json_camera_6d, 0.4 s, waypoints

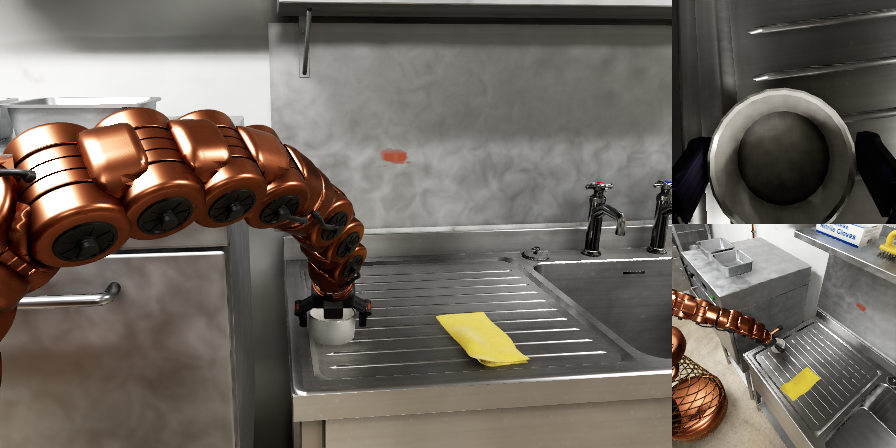R -6 177 1054, -1 62 79, 100 0 1, 94. Camera 481, 0 -96 -27
{"arm": {"position": [-0.006, 0.177, 1.054], "rotation": [-0.010, -0.785, 0.619, 1.000, -0.004, 0.012], "gripper": 0.094}}

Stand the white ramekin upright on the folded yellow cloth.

{"arm": {"position": [-0.006, 0.177, 1.054], "rotation": [-0.010, -0.785, 0.620, 1.000, -0.004, 0.011], "gripper": 0.043}}
